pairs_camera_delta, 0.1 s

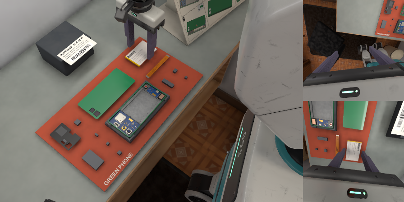R -33 -160 872, -2 51 86, -79 -54 30, 66. L -144 246 402, -2 51 86, 37 -79 48, 128. Camera 709, 2 -51 -86

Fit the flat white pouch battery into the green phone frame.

R: position x=+1 y=+5 z=+8 rotation rx=+0.0 ry=-0.3 rz=-0.4 | L: position x=+0 y=+0 z=+0
